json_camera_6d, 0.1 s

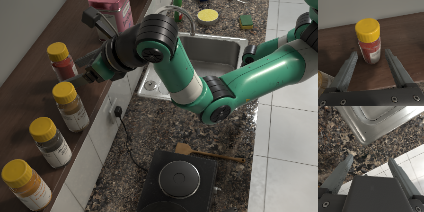R 384 -47 1462, 8 63 77, 78 -52 34, 80. L -182 -68 680, -73 16 66, 35 -74 58, 62. Base. Camera 1224, -8 -63 -77
{"right": {"position": [0.384, -0.047, 1.462], "rotation": [-0.619, -0.574, 0.536, 0.781, -0.523, 0.342], "gripper": 0.080}, "left": {"position": [-0.182, -0.068, 0.680], "rotation": [-0.581, -0.656, -0.482, 0.353, -0.737, 0.577], "gripper": 0.062}, "base": [0.000, 0.000, 0.000]}

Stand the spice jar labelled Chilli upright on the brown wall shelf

{"right": {"position": [0.383, -0.047, 1.462], "rotation": [-0.619, -0.573, 0.537, 0.781, -0.523, 0.342], "gripper": 0.080}, "left": {"position": [-0.162, -0.068, 0.669], "rotation": [-0.455, -0.672, -0.584, 0.360, -0.739, 0.570], "gripper": 0.062}, "base": [0.000, 0.000, 0.000]}
